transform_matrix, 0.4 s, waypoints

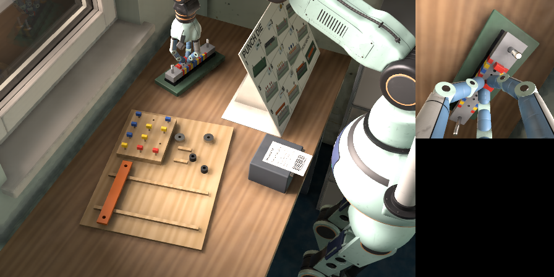R 636 -182 80, -1 1 -100, 97 -26 -1, 6, tips 0 -9 146, 11 6 146, -10 4 147. Base. Camera 85 963 1149, 25 -61 -75, -92 -40 1
matrix: 0.259 0.966 -0.011 0.636 0.966 -0.259 0.012 -0.182 0.009 -0.014 -1.000 0.080; gripper: 0.006; thumb: 0.000 -0.009 0.146; index: 0.011 0.006 0.146; middle: -0.010 0.004 0.147
base: 0.000 0.000 0.000

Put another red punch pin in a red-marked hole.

gripper: 0.018; thumb: 0.000 -0.017 0.146; index: 0.017 0.009 0.147; middle: -0.016 0.008 0.147
